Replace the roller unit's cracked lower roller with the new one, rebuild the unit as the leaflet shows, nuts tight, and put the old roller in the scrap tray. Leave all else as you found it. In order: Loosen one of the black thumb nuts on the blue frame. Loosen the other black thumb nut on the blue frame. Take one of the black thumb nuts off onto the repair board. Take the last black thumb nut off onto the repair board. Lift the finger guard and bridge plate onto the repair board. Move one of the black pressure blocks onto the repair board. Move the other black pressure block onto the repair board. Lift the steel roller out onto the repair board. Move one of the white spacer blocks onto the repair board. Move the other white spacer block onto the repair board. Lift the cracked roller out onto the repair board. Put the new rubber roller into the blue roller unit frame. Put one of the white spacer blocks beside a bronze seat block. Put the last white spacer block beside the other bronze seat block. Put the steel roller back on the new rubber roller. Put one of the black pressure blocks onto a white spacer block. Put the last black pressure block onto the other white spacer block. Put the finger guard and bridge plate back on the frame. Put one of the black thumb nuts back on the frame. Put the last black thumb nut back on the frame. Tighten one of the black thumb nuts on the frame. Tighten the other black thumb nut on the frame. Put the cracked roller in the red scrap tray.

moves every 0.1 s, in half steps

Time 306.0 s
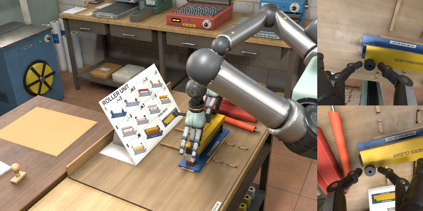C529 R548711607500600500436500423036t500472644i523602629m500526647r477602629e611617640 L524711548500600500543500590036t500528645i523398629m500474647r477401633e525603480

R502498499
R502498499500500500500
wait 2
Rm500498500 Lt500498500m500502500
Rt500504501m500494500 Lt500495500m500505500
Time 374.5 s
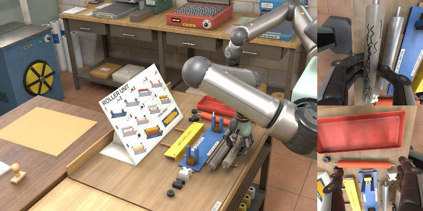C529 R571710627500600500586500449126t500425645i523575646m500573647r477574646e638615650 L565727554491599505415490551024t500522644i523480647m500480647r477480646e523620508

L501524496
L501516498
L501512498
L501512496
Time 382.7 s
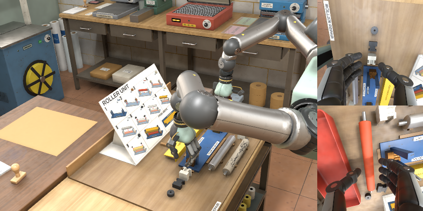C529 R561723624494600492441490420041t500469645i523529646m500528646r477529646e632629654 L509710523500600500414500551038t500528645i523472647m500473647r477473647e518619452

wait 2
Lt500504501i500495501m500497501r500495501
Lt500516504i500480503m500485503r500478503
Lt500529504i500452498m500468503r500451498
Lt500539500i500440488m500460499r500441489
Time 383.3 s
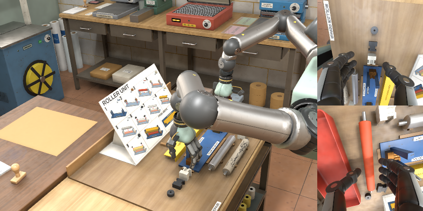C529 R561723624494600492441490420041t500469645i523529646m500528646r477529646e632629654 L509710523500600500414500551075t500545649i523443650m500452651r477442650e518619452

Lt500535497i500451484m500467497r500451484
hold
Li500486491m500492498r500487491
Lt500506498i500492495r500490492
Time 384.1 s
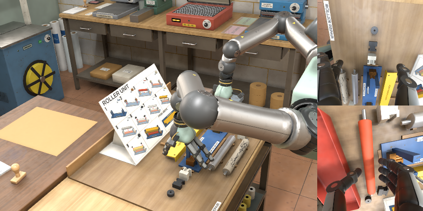C529 R561727624494600492441490420037t500472644i523527646m500527646r477528646e631630654 L509710523500600500414500551126t500576645i523401632m500426647r477398629e518619452

R500536500t500507498i500496499m500496499r500496499 Li500498498
R502530501t500498500i500501500m500501500r500501500
R502524499i500501500r500501500
R502520499e494506500
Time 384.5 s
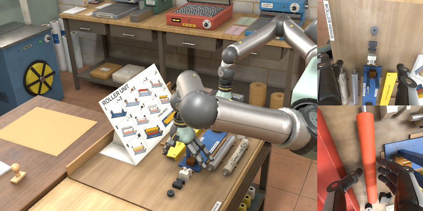C529 R561733624494600492441490420036t500473644i523527646m500527646r477527646e630634655 L509710523500600500414500551126t500576645i523402633m500426647r477398629e518619452

R502514499t500498501e492500498 Li500497498
R502508499e494502498
Li500496496
hold
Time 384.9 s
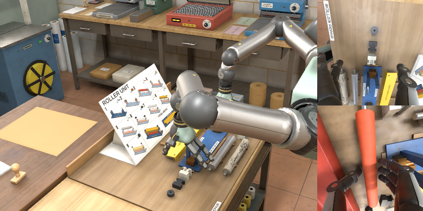C529 R561736624494600492441490420039t500471645i523528646m500527646r477528646e629634655 L509710523500600500414500551126t500576645i523400631m500426647r477398629e518619452

R502500501
hold
Rt500504500i500497500m500497500r500497500
R502500499t500505500i500496500m500496500r500496500
Ri500496500r500496500
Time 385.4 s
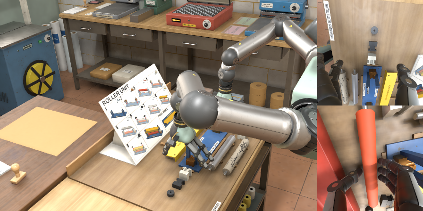C529 R561736624494600492441490420037t500472645i523527646m500526646r477527646e629634655 L509710523500600500414500551126t500576645i523398629m500426647r477398629e518619452

Rt500505500i500496500m500496500r500496500
Rt500505500i500496500m500496500r500496500
Rt500500501i500496500m500496500r500496500
Rt500501500i500501500m500501500r500501500
Rt500515494i500494498m500494498r500494498
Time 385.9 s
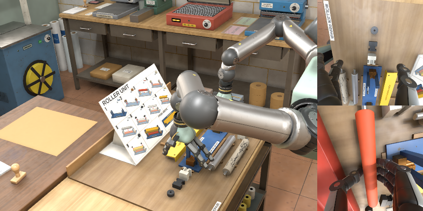C529 R561736624494600492441490420029t500475645i523522647m500522647r477522647e629634655 L509710523500600500414500551126t500576645i523398629m500426647r477398629e518619452

Rt500528487i500487496m500487496r500487496
Rt500535481i500481493m500481493r500481493
hold
Rt500532483i500480493m500480493r500481493
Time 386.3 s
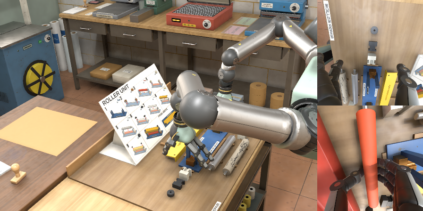C529 R561736624494600492441490420025t500480643i523522646m500522646r477522646e629635655 L509710523500600500414500551126t500576645i523398629m500426647r477398629e518619452

R501486498
R502470499t500531484
R502442499
R501416498
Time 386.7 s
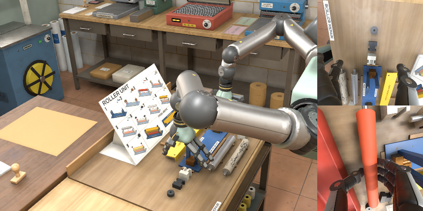C529 R561731624494600492441490420025t500479643i523522646m500522646r477522646e631632655 L509710523500600500414500551126t500576645i523398629m500426647r477398629e518619452

R498396493
R497390489e506450485
R491408481500494500500e495450480
R487438473500484500500
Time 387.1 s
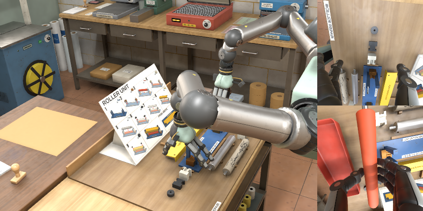C529 R560710622494599492442490419025t500479643i523522646m500522646r477522646e633622652 L509710523500600500414500551126t500576645i523398629m500426647r477398629e518619452

R485466471498474499500
R487478473498468499500
R488486476500466500500
R489490474502464501500
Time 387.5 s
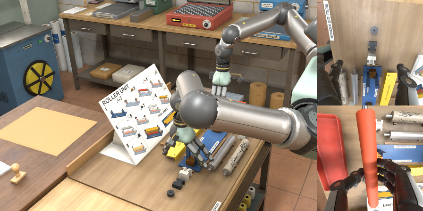C529 R557706617496599490458489410025t500479643i523522646m500522646r477522646e628619649 L509710523500600500414500551126t500576645i523398629m500426647r477398629e518619452

R488492470500464500500
R484494467500464500500
R482494466500464500500e463486475
R483494464500464500500e464486473
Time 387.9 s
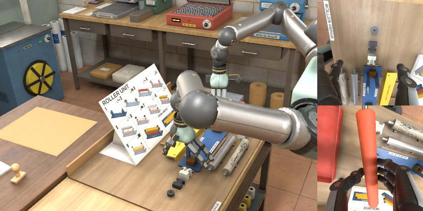C529 R553705610499599490488490401025t500479643i523522646m500522646r477522646e621617645 L509710523500600500414500551126t500576645i523398629m500426647r477398629e518619452

R483494464499466502500e465490476
R483494464499464502500e465492476
R484494467500464500500e464490473
R485496465500464500500e463490469
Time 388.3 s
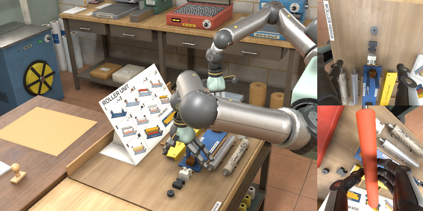C529 R549705602502599490514490402025t500479643i523522646m500522646r477522646e614614640 L509710523500600500414500551126t500576645i523398629m500426647r477398629e518619452

R483496464500464500500e465492469
R483494464499464502500e465492468
R485492465499466502500e467490468
R486494467500466500500e468490466
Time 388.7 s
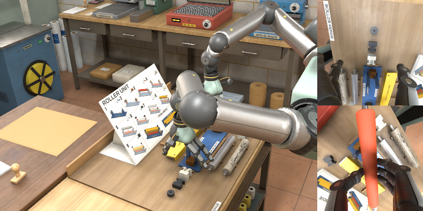C529 R545705594504599491540490409025t500479643i523522646m500522646r477522646e607612634 L509710523500600500414500551126t500576645i523398629m500426647r477398629e518619452

R484494467500464500500e466492464
R483496464500464500500e467494462
R483496464499464502500e469494462
R485496465499464502500e469492460
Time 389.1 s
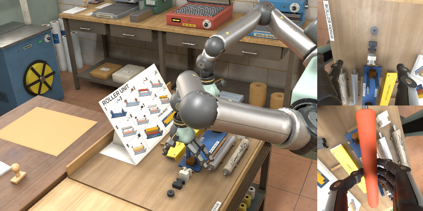C529 R541705588507599492560490421025t500479643i523522646m500522646r477522646e601611626 L509710523500600500414500551126t500576645i523398629m500426647r477398629e518619452

R486494469500466500500
R489496472500466500500
R491498479499468502500
R494498484499472502500t500530485r500480493
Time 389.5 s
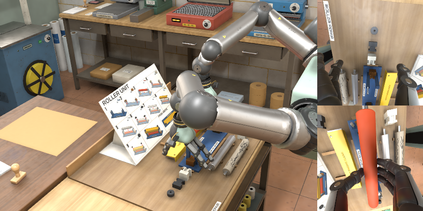C529 R538705581508599494579490439025t500479643i523522646m500522646r477522646e596609619 L509710522500600500414500551126t500576645i523398629m500426647r477398629e518619452

R496506486500482500500
R494520484500492500500
R496530486
R500532492
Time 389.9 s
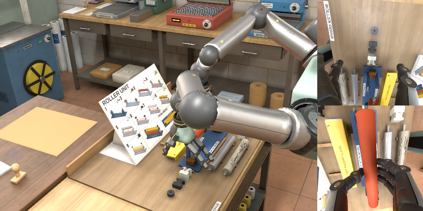C529 R536710578509599495585490449025t500479644i523522646m500522646r477522646e592611616 L509710522500600500414500551126t500576645i523398629m500426647r477398629e518619452

R502522499
hold
hold
hold
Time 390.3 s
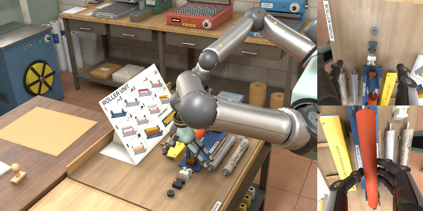C529 R535714577509599495585490449025t500479644i523522646m500522646r477522646e591613616 L509710523500600500414500551126t500576645i523398629m500426647r477398629e518619452

hold
hold
hold
R505494504
hold
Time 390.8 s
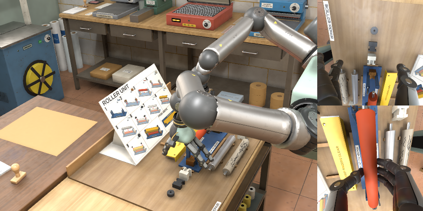C529 R536713578509599495585490449025t500479644i523522646m500522646r477522646e591613617 L509710522500600500414500551126t500576645i523398629m500426647r477398629e518619452

hold
hold
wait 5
R502512499
R502526499
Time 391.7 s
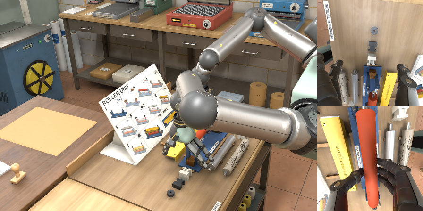C529 R536714578509599495585490449025t500479644i523522646m500522646r477522646e591614617 L509710523500600500414500551126t500576645i523398629m500426647r477398629e518619452

R502532501500498500500
R502528501
R502524499
R504522499
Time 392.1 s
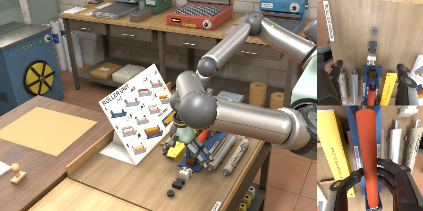C529 R535722577509599495586490449025t500479644i523522646m500522646r477522646e588618617 L509710523500600500414500551126t500576645i523398629m500426647r477398629e518619452

R504520501e491512495
R504516501e491510493
R502512499e493510496
R502508499e494510498
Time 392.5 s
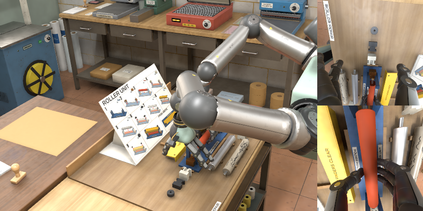C529 R535727577509599495586490449025t500479644i523522646m500522646r477522646e587621617 L509710523500600500414500551126t500576645i523398629m500426647r477398629e518619452

R504508501e494510498
R503510503e494510498
R504512501t500530486i500480492m500480492r500480492e493510496
R504512499e493512496
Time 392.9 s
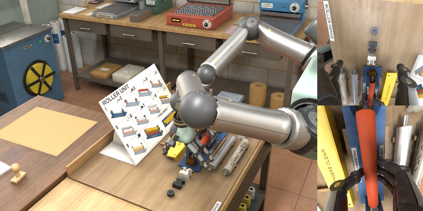C529 R536730577509599495586490449025t500479644i523522646m500522646r477522646e586623617 L509710523500600500414500551126t500576645i523398629m500426647r477398629e518619452

R504506499e495508496
R502498501e497504497
Re497504497
hold
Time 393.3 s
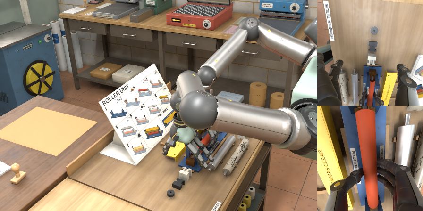C529 R536731577509599495586490449025t500479644i523521646m500521646r477521646e586624617 L509710522500600500414500551126t500576645i523398629m500426647r477398629e518619452

hold
R502496501
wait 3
R502500501t500519493i500488496m500488496r500488496 Lt500497500m500502500
Rt500503499i500498499m500498499r500498499 L504498501t500494500m500506500
R502502501t500499500i500501500m500501500r500501500 Lt500491500m500509500e502490507
Lt500489499m500510499
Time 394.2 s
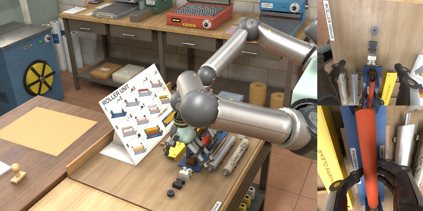C529 R536731577509599495586490449027t500477644i523523646m500523646r477523646e586624617 L509710523500600500414500551120t500570645i523398629m500432647r477398629e518618452

Rt500499500 Lt500490499m500510499
Ri500501500m500501500r500501500 Lt500492499m500510499
Rt500496500i500504500m500504500r500504500 Lt500494500m500510500
Rt500493500i500506500m500506500r500506500 L504498499t500494500m500511500
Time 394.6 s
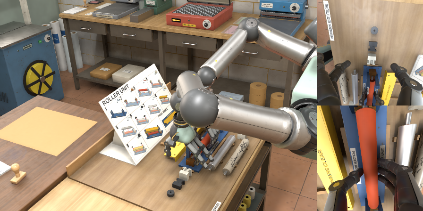C529 R536732577509599495586490449031t500476644i523524646m500524646r477524646e586624617 L509710523500600500414500551097t500560645i523398629m500445646r477398629e519618452

Lt500494500m500511500
Ri500503500m500503500r500503500 Lt500492500m500512500
Lt500492500m500512500
Rt500499501 Lt500491500m500512500
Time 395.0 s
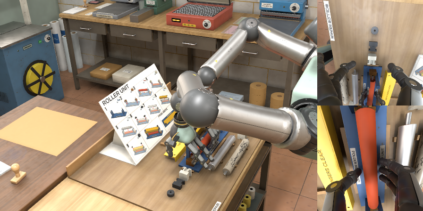C529 R536732577509599495586490449041t500470644i523529646m500529646r477529646e586624617 L509710522500600500414500551074t500552645i523398629m500460647r477398629e519618452

Lt500491500m500505500
Rr500500501 Lt500491500m500505500
Lt500491500m500504500
Lt500491500
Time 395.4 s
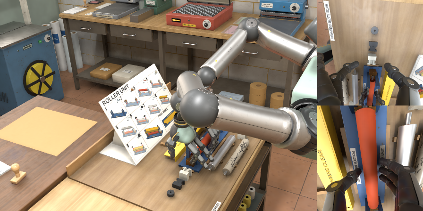C529 R536732577509599495586490449042t500469645i523529646m500529646r477529647e586624617 L509710522500600500414500551060t500544645i523398629m500465647r477398629e519618452

Lt500491500
Lt500494499i500501501m500510498r500501501
Lt500499500i500499500m500501500r500499500
Lt500498500
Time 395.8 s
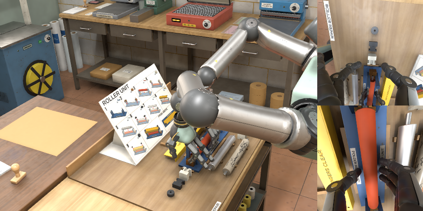C529 R536732577509599495586490449042t500469645i523529646m500529646r477529647e586624617 L509710522500600500414500551046t500536645i523398629m500472646r477398629e519618452

Lt500498500
R504498501 L502498501t500497500e502492509
R504492501 Le504490509
R504476501
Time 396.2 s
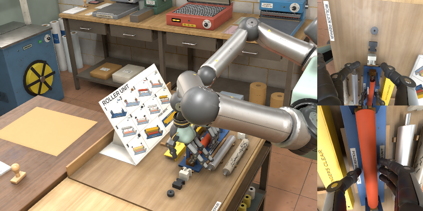C529 R536731577509599495586490449042t500469645i523529646m500529646r477529647e586624617 L509710522500600500414500551048t500534645i523397629m500469647r477399630e519616452

R502458501
R502440501 L502498501
R504424501
R510410503
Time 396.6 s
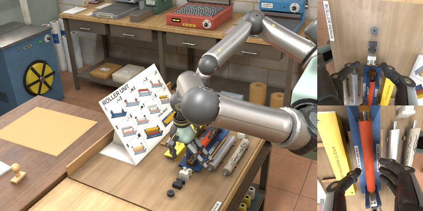C529 R536717577509599495586490449042t500469645i523529646m500529646r477529647e589617617 L509710522500600500414500551047t500534645i523397629m500469647r477399630e519616452

R524414511 L503502503
R554436523501500502500e550456528 L504510514
R580464535503500505500e565466551 L506522522
R592484542503500505500e570482561 L505536526
